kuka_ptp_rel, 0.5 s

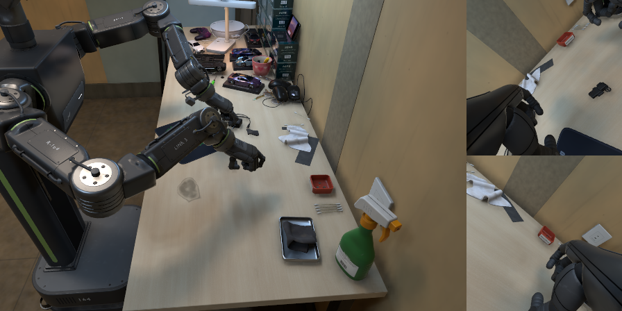R joints 74 44 -78 96 42 -70 63, 628 -195 75, 9 -1 -100, 99 -11 9, 25, tips 14 13 90, 14 66 91, 5 37 62, -8 34 56, -18 33 50. L joints 102 21 -111 97 60 -62 83, 571 12 84, 1 0 -100, -99 11 -1, 20, tips 13 -16 91, 14 -62 92, 5 -36 62, -8 -34 55, -18 -33 50. Torso joints 588. Camera 538 -867 696, 6 76 -64, 100 -7 0

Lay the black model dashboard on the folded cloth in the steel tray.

R: PTP_REL {A1 6.88, A2 -6.11, A3 -10.43, A4 4.09, A5 3.84, A6 -4.53, A7 11.77}
R: GRIP(25.0)
L: PTP_REL {A1 5.92, A2 19.72, A3 -2.46, A4 14.00, A5 0.35, A6 -0.49, A7 -3.97}
L: GRIP(20.7)
